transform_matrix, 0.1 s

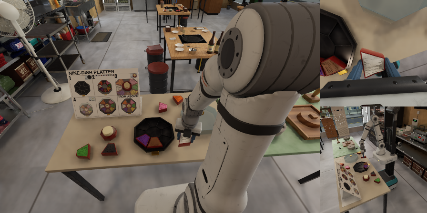R 357 -38 888, 0 0 -100, -38 -93 0, 55. Base. Camera 4 138 1486, 70 -10 -70, -14 -99 0
matrix: 0.926 -0.377 -0.003 0.357 -0.377 -0.926 0.000 -0.038 -0.003 0.001 -1.000 0.888; gripper: 0.055
base: 0.000 0.000 0.000

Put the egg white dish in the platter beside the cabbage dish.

matrix: 0.947 -0.320 -0.003 0.376 -0.320 -0.947 0.000 -0.002 -0.003 0.001 -1.000 0.895; gripper: 0.045
